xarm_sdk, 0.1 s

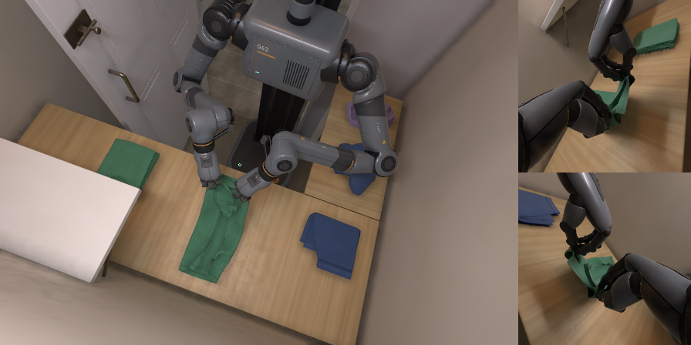R 481 -77 983, 0 0 -100, 86 52 0, 0, tips 18 42 121, 24 58 124, 6 58 124, -13 53 121. L 475 37 980, 0 1 -100, -80 60 0, 0, tips 17 -45 121, 24 -54 123, 6 -58 124, -13 -53 121. Base. Camera 725 107 1887, -34 -5 -94, -38 92 8
right.set_servo_cartesian([480.5, -76.7, 982.9, -180.0, -0.2, 121.0])
right.set_gripper_position(0)
right.move_thumb(17.7, 42.0, 121.0)
right.move_index(24.5, 58.1, 124.3)
right.move_middle(5.6, 57.6, 123.9)
right.move_ring(-13.1, 53.5, 121.3)
left.set_servo_cartesian([475.0, 36.8, 980.5, 179.9, 0.5, -126.7])
left.set_gripper_position(0)
left.move_thumb(17.0, -45.2, 120.5)
left.move_index(24.1, -53.8, 122.7)
left.move_middle(5.6, -58.0, 124.0)
left.move_ring(-13.1, -52.5, 120.9)
base.move(0.0, 0.0, 0.0)

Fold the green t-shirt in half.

right.set_servo_cartesian([480.5, -76.8, 982.9, -180.0, -0.1, 121.0])
right.move_thumb(18.9, 51.3, 117.5)
right.move_index(23.5, 49.0, 120.4)
right.move_middle(5.6, 53.2, 122.0)
right.move_ring(-13.2, 53.4, 121.3)
left.set_servo_cartesian([474.9, 36.9, 980.5, 179.9, 0.5, -126.7])
left.move_thumb(18.4, -52.7, 117.8)
left.move_index(24.1, -48.5, 120.5)
left.move_middle(5.6, -53.5, 122.0)
left.move_ring(-13.2, -52.5, 120.9)
base.move(3.8, 0.0, 0.1)
